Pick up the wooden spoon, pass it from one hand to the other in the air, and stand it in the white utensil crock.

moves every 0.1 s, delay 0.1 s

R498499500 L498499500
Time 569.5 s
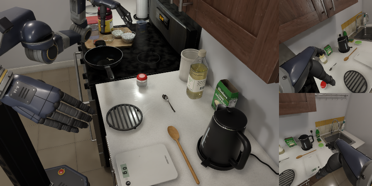C540 R462590348532581549587496451096t515488623i521606624m504606625r487607622l472604602e388613303 L475602480523592470404527509096t515512623i521394624m504394625r487393622l472396602e422630531

Lm500502500
Li498500500m500519499r500511501l500502501
Li496500500m500544485r500542494l502524507
Li495500500m501555462r502563467l506554496
Lm502540456r503550448l507561468
Li498500500r502523457l505538455
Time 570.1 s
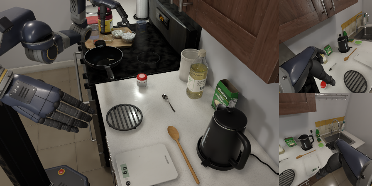C540 R462590348532581549587496451096t515488623i521606624m504606625r487607622l472604602e388613303 L475602480523592469404526509076t515512623i517395624m505448599r488450602l476438605e422630531

Lm501504488l501511465
Lm501501494l500500486
Lm500500495r500500498l501500497
Rm500498500 Lr500500498l501500498
Ri498500500m500481499r500489501l500498501 Lr500500498
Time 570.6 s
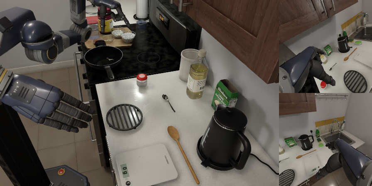C540 R462590348532581549587496451096t515488623i521606624m504606625r487607622l472604602e388613303 L475602480523592470404527509072t515512623i515395624m506457576r490461570l479462563e422630531

Ri496500500m500456485r500458494l502476507 Lr500500498
Ri495500500m502445462r502437467l506446496 Ll500500499
Rm502460456r503450448l507439468 Ll500499499
Ri498500500l505462455 Lr500499499
Rl501489465 Ll500499499
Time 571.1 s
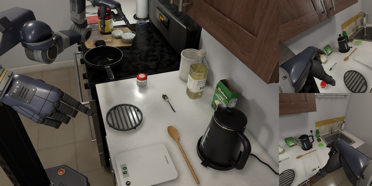C540 R462590348532581549587496451072t515488623i516604624m506545585r490540580l478541586e388613303 L475602480523592469404527509072t515512623i515395624m506456574r490461567l479461560e422630531

Rm500499494l500500486 Lr500499499
Rm500500495r500501495l501500495 Lt500499500i500501500
Rl501501497 L503504494500499500500t500491502i500509502
Rl500501497 L511512486500498501500t500488501i500512501
R499500499r500500499l500501499 L519520478499497501500t500486499i500515496
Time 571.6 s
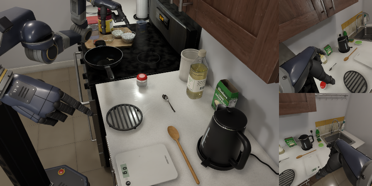C540 R461590348532581549587496451072t515488623i515605624m506544574r490541567l479539561e388613303 L476603478523592470404526508064t515507624i515400625m506456574r490460566l479461560e422631531

L526526471498496502500t500489495i500512492
L529529468499496502500t500489489i501514483
L528529468499496502500t501489484i501511486e518509489
L527529468499495502500t501489487i501510491e519508488
L528529468499495501500t501487492i501508498e520509487
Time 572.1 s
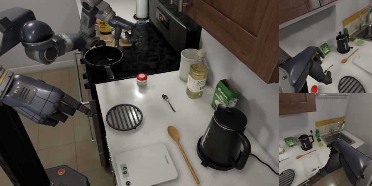C540 R462590348532581549587496451072t515488623i515605624m506544574r490541566l479539560e388613303 L492619463520593469402522500031t516487611i517424608m506456574r490460566l479461560e432636525

L528529468498496501500t500496498i500501499r500500499
L528529468498495502500t500491497i501508497m500500497r500500497l500500498
L529530468499495502500t500499500i500502501m501500500r501500500l501500500
L529530468499495502500t500499500m500500501r500500501e521506480
L528530468498495501500i500499502l500500501
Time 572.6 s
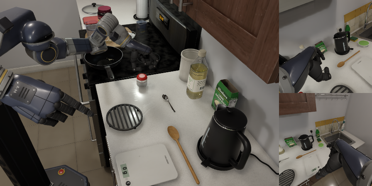C540 R462590348532581549587496451072t515488623i515605624m506544574r490541566l479539560e388613303 L509636445519593468402517492017t517476606i517432607m506457573r490460565l479461559e444641516

L528529468498495501500t501494499i501506498m500500499r500500499l500500499
L529529468499495502500t501499500i500499500m500500501r499500500l500501500
L529530468499495502500m500500501r500500501e520505472
L528530468498495502500m500500501r500500501l500500501e518505471
L528529468498495501500i500499500e517505470
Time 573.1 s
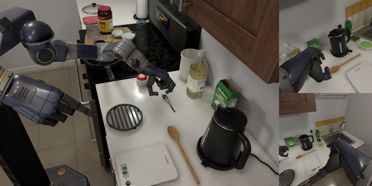C540 R462590348532581549587496451072t515488623i515605624m506544574r490541566l479539560e388613303 L525653427518593467402513483016t518475606i517431608m506457575r490460566l479461559e455645502

L529530468499496501500
L528530469499496502500
L526531471498495502500
L524532473499495501500e509503469
L519534478499496501500e506504473
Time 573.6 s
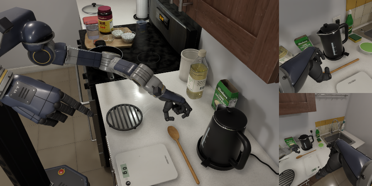C540 R462590348532581549587496451072t515488623i515605624m506544574r490541566l479539560e388613303 L541670410516593466404508475017t518476606i517430608m506457575r490460566l479461560e463648485

L514536484e502508478
L509538489e499512484
L505538494e496514488
L503534497e496512491
L501527498
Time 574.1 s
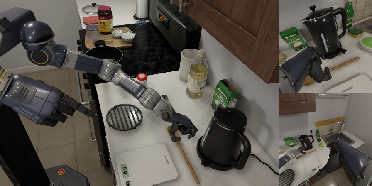C540 R462590348532581550587496451072t515488623i515605624m506544574r490541566l479539560e388613303 L547691402516593466404507473017t518476606i517430608m506457575r490460566l479461560e464652475

L500517499500499500500
hold
hold
hold
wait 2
L498498501
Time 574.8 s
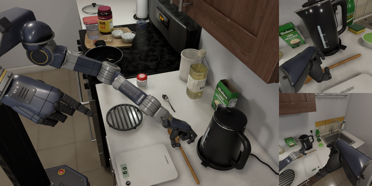C540 R462590348532581550587496451072t515488623i515605624m506544574r490541566l479539560e388613303 L548697401517593466404507472017t518476606i517430608m506457575r490460566l479461560e463655473

hold
hold
L498501500
L498508500
L498516500
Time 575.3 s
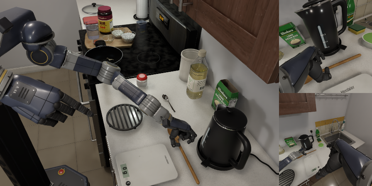C540 R462590348532581550587496451072t515488623i515605624m506544574r490541566l479539560e388613303 L547697402517593466404507472017t518476606i517430608m506457575r490460566l479461560e463655473

L498518500
L498516500
L498513500
L498510500
L499505500
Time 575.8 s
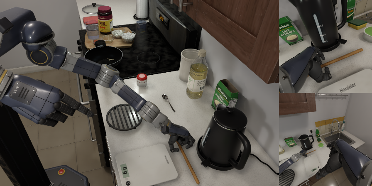C540 R462590348532581550587496451072t515488623i515605624m506544574r490541566l479539560e388613303 L547706401517593466404507472017t518476606i517430608m506457575r490460566l479461560e461659472

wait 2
Lt499500500
hold
L499501501
L499502501
L499503501
hold
L499502501500500500500
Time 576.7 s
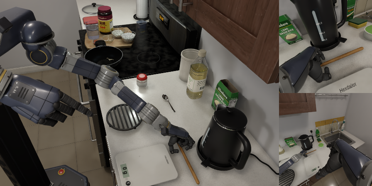C540 R461590348532581550587496451072t515488623i515605624m506544574r490541566l479539560e388613303 L547707401517592466404507472017t517475606i517430608m506457575r490460566l479461560e461660471

Lt500501501
Lt500497501i500504500
Lt500496501i500505500
Li500505500
Lt500497500i501505500
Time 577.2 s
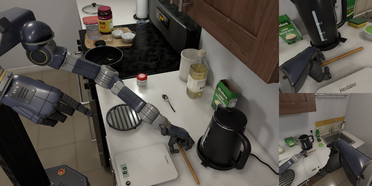C540 R461590348532581550587496451072t515488623i515605624m506544574r490541566l479539560e388613303 L547707401517592466404507472014t517474606i517433608m506457574r490460566l479461560e460660471

Lt500498500i501505500
Lt500498500i501505500
L499502501t499497500i500505500
Lt499497500i500505500
Lt499496500i500505500
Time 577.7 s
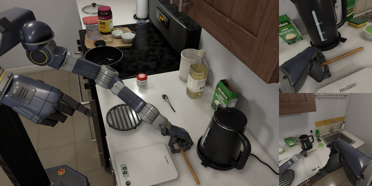C540 R461590348532581550587496451072t515488623i515605624m506544574r490541566l479539560e388613303 L547707401517592466404507472006t518470606i518441608m506457574r490460566l479461560e460660471

Lt500496501i500501500
Li500499500
Lt501498499i501504498m500500499r500500499l500500499
Lt501495496i502509495m500500497r500500497l501500497
Lt501491495i502512493
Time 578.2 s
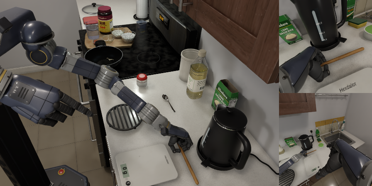C540 R461590348532581550587496451072t515488623i515605624m506544574r490541566l479539560e388613303 L547707401517592466404507472001t518466606i519443608m506457574r490460566l478461560e460660471

Li502510494m500500497r500500497l501499497
Lt500490496i502511495m500500497r500500497l501500497
Lm500500497r500500497l500500498
Lm500500497r500500497l500500498
hold
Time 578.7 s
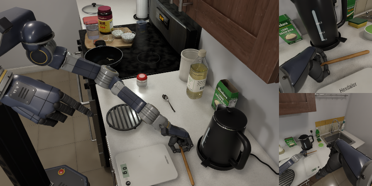C540 R461590348532581550587496451072t515488623i515605624m506544574r490541566l479539560e388613303 L547707401517592466404507472000t518465606i522445608m506456569r490460561l479461555e460660471

Lt501490495m500500497r500499497l500499498
L498498501
L498493501m500500497l500499498e503495501
L499483501t502491495i498509494r500499498e505491503
L498473501t502495497i497506497m500499498
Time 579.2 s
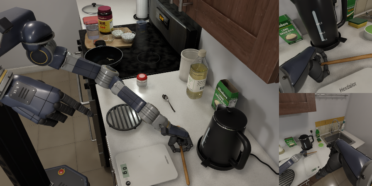C540 R462590348532581550587496451072t515488623i515605624m506544574r490541566l479539560e388613303 L547706401517593466404507472000t517465606i523446608m506456565r490459558l479459552e461659472

L492467505500498500500t502496497i497505497r499499499l500499499
L484467511500494500500i499504498m500499499r499498499
L473478522500489500500i501505497e493504517
L463492530500485500500t501495497i502507496e485513521
L458499534500483500500t501494497i502508495e481518520
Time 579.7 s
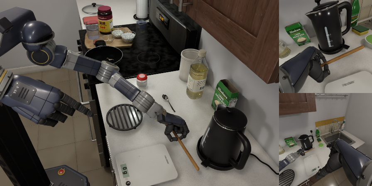C540 R462590348532581550587496451072t515488623i515605624m506544574r490541566l479539560e388613303 L542692405519592467406507466000t519465606i518444609m506455563r490458556l478458551e460657478

L457500534500482500500t501493496i502509494e480519517
L457500534500482501500t500491496i501510494e479518514
L457501534500482501500t500490495i501511493e478517511
L457501534501482501500e478517510
L457501533501483501500t501489495i502511494e478516508
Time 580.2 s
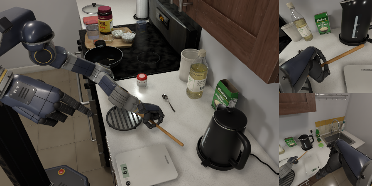C540 R462590348532581550587496451072t515488623i515605624m506544574r490541566l479539560e388613303 L518692425530592475425507435000t519465606i519445608m506455563r490457556l478458551e448668488

L457501533501483500500e476515508
L460503532501483500500e475514507
L470512524500487501500e477513505
L481520514500492501500e480511503
L491522507t501491496i502510495e485508501
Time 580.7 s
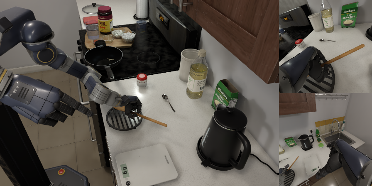C540 R461590348532581550587496451072t515488623i515605624m506544574r490541566l479539560e388613303 L497694442536592485447507415000t518465606i519445608m506455563r490457556l478458551e434676493

L497519502t500494497i501506496e491505500
L499513500t500495498i501505497e496502500
L499507500
L498503501i501506497
hold
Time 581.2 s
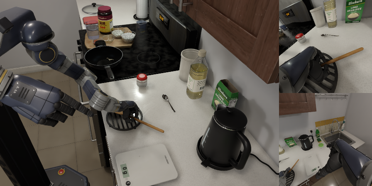C540 R462590348532581550587496451072t515488623i515605624m506544574r490541566l479539560e388613303 L495703443536592486450507414000t518465606i519445609m506455563r490457556l478458551e428679494

Lt500494497i501507496
L499501500t501493497i502508496
R499501502t500504501i500496501 Lt500494497i501507496
R502506510497497499500t500512501i500489501 Lt500498499i500502499
R506513520494493498500i500488501 L499500500t500501500i500499500
R510519529492489498500t500511499i500487495 L499495500t500503500i500498500
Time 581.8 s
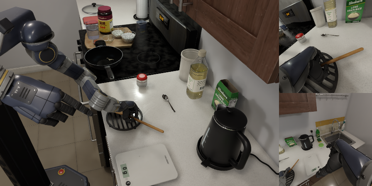C540 R462591350531582549588495453064t515493624i515600625m506544574r490541566l479539560e389614304 L495703443536592487450507414001t518466606i519445609m506455563r490457556l478458551e428679494

R512523534490487497500t500510494i500487487 L499488500t500504501i500497500
R512525536489486496500t500513486i500487483 L499475501t500505501i499496500
R511524535490487497500t501511484i501490488e512509508 L499466501t499510500i498487499m500501505r500502504l500502504
R508519527493490498500t501510488i501490495 L499469500t498509500i498487499m500502507r500501504l500501503
R505512518495493498500t500509496i500498500 L499475499t499505500m500501508r500502507l501502506e508500488
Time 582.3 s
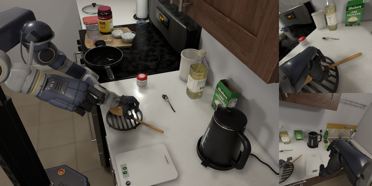C540 R468604367525588540596483477032t516513612i516577609m506544574r490541566l479539560e396619309 L495693444536592486450507414011t518473607i518438609m506456564r490458557l478459552e433677493

R503509513496495498500t500506498i501497499m500500499r500500499l500500499 L500477497500500499500t499501500m500500506l501500503e492516471
R502510513496495499500t500503499i500497499m501500500r500499500 L499479498m500499504r500500504l500500503e478529454
R502510513496495499500t501502499 L498481501r500500502l500500502e479525453
R504510515496494498500m500500501 L499479504500499499500m500500501r500500502e487515458
R505513518495493498500t500502500l500500501 L501474506499499498500m500500501e494508459
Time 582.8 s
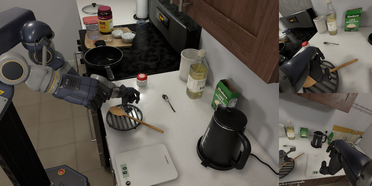C540 R471611376523591535597479489020t517522606i517571607m507543574r490540566l479539559e399621311 L495681443536592486449506414020t517478607i517428608m506456573r490459564l478460558e429686476

R506515520494493498500t500503499i501496499m500500499r500501499l501500500 L502472506498500498500r500500501l501500501e499503459
R507517523493492498500t500499500i500500501m500500499r500501500l500500501 L504469509497500498500e506499464
R508521528492489497500t500502499i500497499r500500499l500500499 L508464516494500495500l501501501e515493474
R509525533490487497500t500500501i499501501m500500501r499500500l500500501 L513459524491500493500e521488483
R510527536489486497500i500501500l501500500 L516460530488500491500e524486492
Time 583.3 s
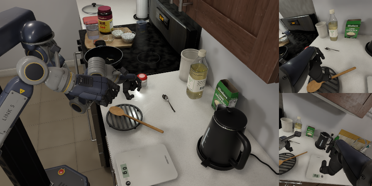C540 R475620388522594527596475508017t517524606i517568607m506544574r490540566l479539560e404623316 L497664448540590481450503414020t517478606i517428608m506456574r490459566l479461559e431686456

R511527536490486496500r500500501l500500501 L518463533487500490500
R510527535490487496500i500501500 L518464534487500490500
R509527534489487496500 L517463533487500491500
R509528533489486497500 L515462532488500491500
R509528533490486497500l500500499e512501520 L514462532488500490500
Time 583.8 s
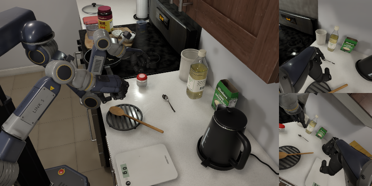C540 R481636407523597512589474539017t517524607i517570607m506543574r490540566l478539560e412626327 L508642465553575460449491415020t517478606i517428608m506456574r490460566l479461560e446677457

R509528533490487496500e512501522 L514462531488500491500
R509527532490487496500 L513462531488500491500e523473517
R508528532490486497500 L512461531488500491500e520473519
R508528531490486497500 L511463530489500492500e518473516
R509529531490486496500 L509469525491500493500
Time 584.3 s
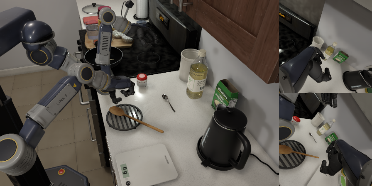C540 R487652425527596499573480565017t517524607i517570607m506544574r490540567l478539559e419627341 L517621482564553445446481418020t517478606i517428608m506456574r490460566l479461560e460662466

R509530530490487496500 L506477518494500495500
R508532527491488497500 L502488508
R508535523492489497500 L498496501499499499500
R507537515494492497500
R505538508497495498500e499513513 L498499499
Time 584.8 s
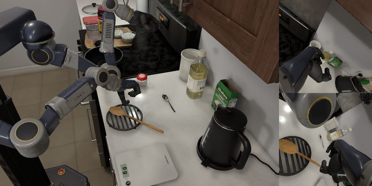C540 R493670441534593488554491584017t517524607i517570607m506544574r490540567l478539559e423631357 L520610490568543440444477420020t517478606i517428608m506456574r490460566l479461560e464654470

R504536503
R503533499
R501528498500500500500
R500521498
R500510499
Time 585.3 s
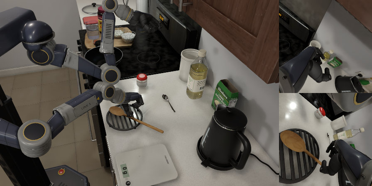C540 R496690443535593487550493586017t517524607i517570607m506544574r490540567l478539559e421639362 L520610490568543440444477420020t517478606i517428608m506456574r490460566l479461560e464654470

hold
hold
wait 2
R498498499 L498499499
R497498499 L498499498
R497498499
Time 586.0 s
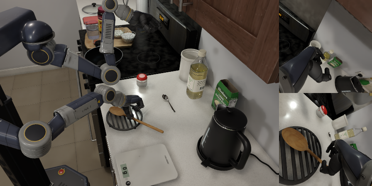C540 R496692443536593487550493586017t517524607i517570607m506544574r490540567l478539559e421641363 L520610490568543440444477420020t517478606i517428608m506456574r490460566l479461560e464654469

hold
hold
R492508503500501500500
R487518505500503500500
R490519504
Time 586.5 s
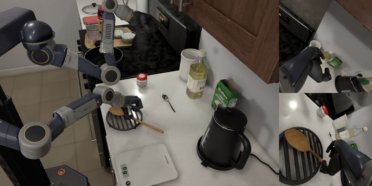C540 R494695443535593487551493586017t517524607i517570607m506544574r490540567l478539559e421642362 L520610490568543440444477420020t517478606i517428608m506456574r490460566l479461560e464654469

R496516501
R498513499e499503503
R498510499
R499504500
R498502500
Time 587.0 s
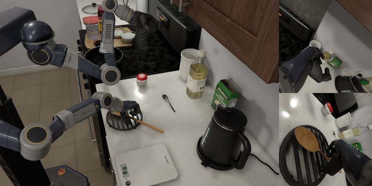C540 R493702444535593486552493585017t516524606i517570607m506544574r490540567l478539559e419645364 L520610490568543440444477420020t517478606i517428608m506456574r490460566l479461560e464654469

Rt501500500 L498500500
hold
Rt502504500i500496500
hold
Ri501495500
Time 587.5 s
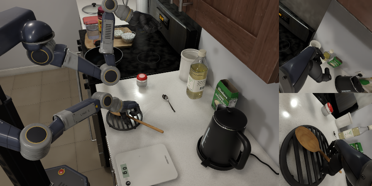C540 R493702444535593486552493585015t516526606i517568608m506543574r490540567l478539559e419645364 L520611490568543440444477420020t517478606i517428608m506456574r490460566l479461560e464654469

Rt501503500i500495500
Rt501502501i500495500
Rt501502501i500495500
Rt501502501i500495500
Rt501503500i500495500
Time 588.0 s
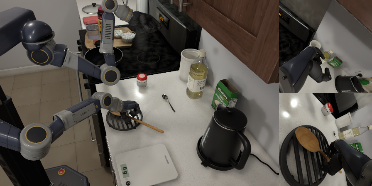C540 R493702444535593486552493585007t516530606i518561608m506543574r490540567l478539559e419645364 L520611490568543440444477420020t517478606i517428608m506456574r490460566l479461560e464654469

Rt501504500i500495500
Rt501504500i501495500
Rt501504500i501495500
Rt501501499i500498499r500500499
Rt501505497i501495496m500500497r500500497l501500498
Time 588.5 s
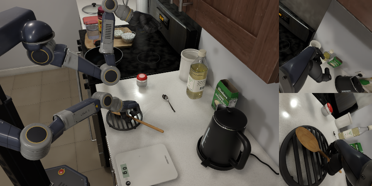C540 R493702444535593486552493585001t517533606i519556608m506543574r490540566l478539559e419645364 L520611490568543440444477420020t517478606i517428608m506456574r490460566l479461560e464654469

Rt502509495i502491494
Rt501509496m500500497r500500497l501501497
R498500499t501509496i502489495m500500497r500500497 Lt500501500i500499500
R498497499m500500497r500500497l501500498 L499498496
R498493499t501509496m500500497r500500497l500500498 L499496492
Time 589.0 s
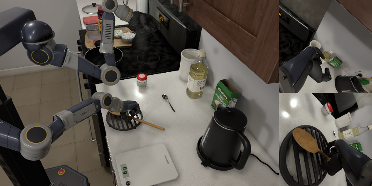C540 R493702444535593486552493585000t517535605i524554607m506544570r490540562l479540556e419645364 L520611490568543440445477420021t517478606i517428608m506456574r490460566l479461560e464654469

R499484499m500500497r500500497l500500498 L499495489
R499473499500500499500t503506497i495494496m500500497l500500498 L499495487
R499464499t503503499i494496497m500500497r500501497l500501498 L499495486
R501459498499500498500m500500497l500501498e506480497 L499494486
R508461496496499494500i499495497e507476500 L500494486
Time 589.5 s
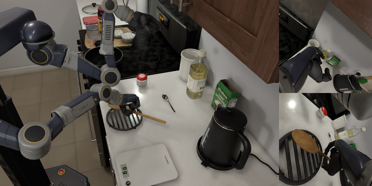C540 R493689444536592486552492585000t518535606i520555608m506544565r490540558l479540553e421641362 L521609483568543440445477420022t517478607i517427608m506456574r490460566l479461560e465653466

R515466493492498490500m500501498r499501499l500501499 L500495486
R519474492490497488500 L500495487
R520481491490497487500 L500494486
R520484491490497486500r500502499 L499495486
R519483492490497485500 L499495486
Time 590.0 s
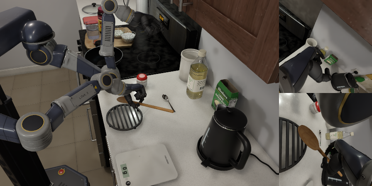C540 R504674439555580475547496588001t519534606i519555608m506545563r490541557l478542551e423631362 L522606476568543440445477420022t517478607i517427608m506456574r490460566l479461560e466652463

R517482493490497486500 L499494486
R517481494490497486500 L499495487
R516480495489497486500 L500495486
R515479496489498486500 L500494486
R515478497490498485500e500490505 L500495486
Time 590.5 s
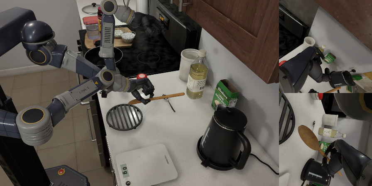C540 R515663436575556465542501591001t519534606i519555608m506545563r490543556l478542551e424627365 L523604468568543440444477420022t517478607i517427608m506456574r490460566l479461560e466651459

R513477498490497486500 L499495486
R512477498490497486500 L499495486
R511476499490497486500 L499495486
R510476500490497486500 L500495486
R508476502490497486500 L500494487
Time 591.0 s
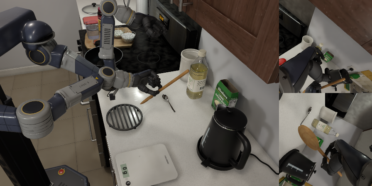C540 R523651435588529461538507592001t519534606i519555608m506545563r490543556l478542551e424623368 L523602462568543440445477420022t517478607i517427608m506456574r490460566l479461560e467649455

R507476503490497486500 L499494487
R506475503489497486500 L499495486
R504475504489497486500 L499495486
R503476505490497486500e500496507 L499495486
R502480505492498488500e499495507 L499495489
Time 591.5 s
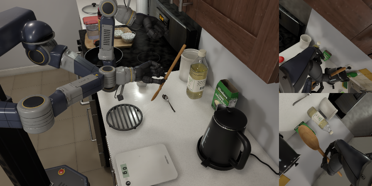C540 R529635438593494464536517592001t519534606i519555608m506545563r490543556l478542551e424620370 L524599454568543440445477420022t517478607i517427608m506456574r490460566l479461560e467648451

R500484504494498491500 L499496491
R499490502497499495500
R498496500499500498500
R498499499
hold
